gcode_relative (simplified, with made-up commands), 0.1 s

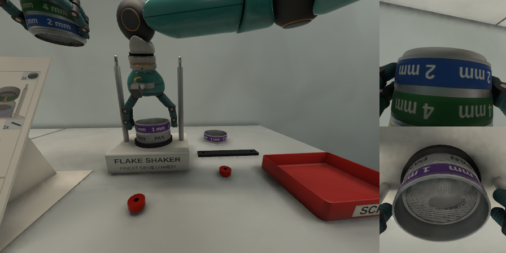R 579 -20 116, 29 -6 -96, 21 98 0, 111, tips 0 -65 146, 12 64 147, -12 63 147. L 613 179 355, 87 -2 -49, 1 100 -2, 92, tips 0 56 146, 12 -54 147, -12 -53 147. Base. Head -16 14. Camera 191 -26 201, 93 -27 -25, -28 -96 0

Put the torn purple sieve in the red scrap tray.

T1 G91 G1 X-0.5 Y0.2 Z0.8 A0.0 B0.0 C0.0 S106.0
T1 M100 (thumb) 0.0 4.9 -0.1
T1 M100 (index) 0.0 -4.3 0.1
T1 M100 (middle) 0.0 -3.7 0.2
T2 G91 G1 X0.0 Y0.0 Z0.0 A0.0 B0.0 C0.0 S77.6
